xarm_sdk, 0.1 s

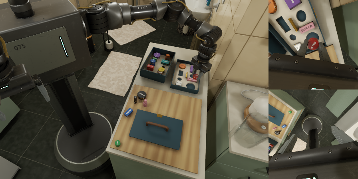R 371 -109 460, 0 0 -100, 0 -100 0, 110. L 356 738 105, 0 -1 -100, 100 2 0, 34. Camera 774 0 868, -54 35 -77, 55 84 0
right.set_servo_cartesian([370.7, -108.9, 460.3, 180.0, 0.0, 0.1])
right.set_gripper_position(850)
left.set_servo_cartesian([356.2, 738.2, 105.5, 179.8, 0.6, 90.9])
left.set_gripper_position(260)

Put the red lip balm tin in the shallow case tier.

right.set_servo_cartesian([371.1, -109.4, 460.1, 179.9, 0.0, 0.2])
left.set_servo_cartesian([323.2, 772.7, 105.6, 180.1, 0.1, 94.2])
left.set_gripper_position(1)
